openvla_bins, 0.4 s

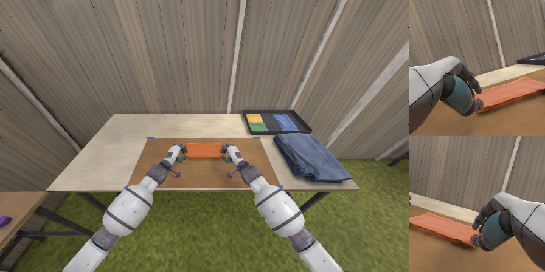R 121 120 881, -39 19 90, 0 -98 20, 14, tips 21 41 153, 30 75 154, 6 75 154. L -128 118 882, 38 19 90, 1 98 -21, 14, tips 21 -41 153, 30 -75 155, 6 -74 154. Base. Head 0 42. Camera 1549, 0 -74 -67

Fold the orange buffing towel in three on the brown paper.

131 125 115 128 128 128 29 128 128 128 128 128 128 128 128 128 125 124 115 128 128 128 30 128 128 128 128 128 128 128 128 128 128 128 128 128 128
